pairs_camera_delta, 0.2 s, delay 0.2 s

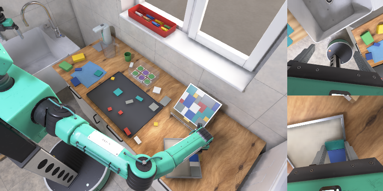R 282 313 1034, 0 56 83, 100 1 -1, 51. L -852 -379 1178, 0 56 83, 100 -7 5, 110. Base. Camera 1065, 0 -56 -83

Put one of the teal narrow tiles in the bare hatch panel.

R: position x=+0 y=+0 z=-2 grip=-5 | L: position x=+0 y=+0 z=+0 rotation rx=+0.0 ry=+0.1 rz=+0.0 | base forward=+0 left=+0 turn_left=+0.0
